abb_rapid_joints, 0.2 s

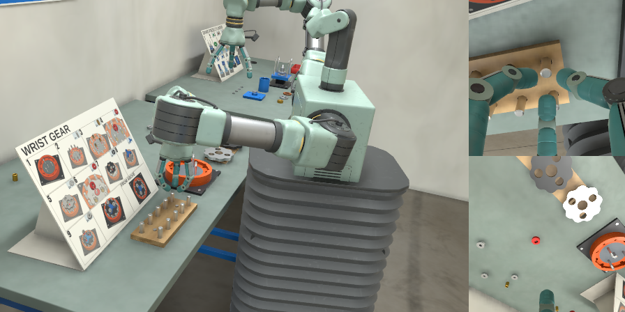R joints 8 133 2 113 -78 101 77, 311 -420 295, 0 0 -100, 0 100 0, 142, tips 0 -82 147, 71 41 147, -71 41 147. L joints 102 25 -103 115 -112 94 -26, 417 70 65, 0 0 -100, 6 -100 0, 21, tips 0 19 147, 16 -9 146, -16 -9 146. Torso joints 316. Base. Camera 262 1250 676, 0 -92 -39, -99 -4 11
T_ROB_R: MoveAbsJ [7.9,132.7,2.4,112.6,-77.8,101.2,76.7], vmax, fine, tool0;
T_ROB_R: g_MoveTo 142.1;
T_ROB_R: Set_thumb [0.0,-81.8,146.7];
T_ROB_R: Set_index [70.7,40.8,146.7];
T_ROB_R: Set_middle [-70.7,40.8,146.7];
T_ROB_L: MoveAbsJ [101.7,24.9,-102.5,115.4,-111.8,94.2,-26.3], vmax, fine, tool0;
T_ROB_L: g_MoveTo 21.1;
T_ROB_L: Set_thumb [0.0,18.8,146.8];
T_ROB_L: Set_index [16.1,-9.0,146.2];
T_ROB_L: Set_middle [-16.1,-9.0,146.2];
Set_torso [315.9];
Set_base [0.0,0.0,0.0];

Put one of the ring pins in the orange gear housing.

T_ROB_L: MoveAbsJ [99.8,24.7,-103.4,115.4,-113.6,92.8,-25.2], vmax, fine, tool0;
T_ROB_L: g_MoveTo 21.3;
T_ROB_L: Set_thumb [0.0,18.7,146.8];
T_ROB_L: Set_index [16.4,-9.0,146.4];
T_ROB_L: Set_middle [-16.4,-9.0,146.4];
Set_base [0.0,-0.1,0.0];
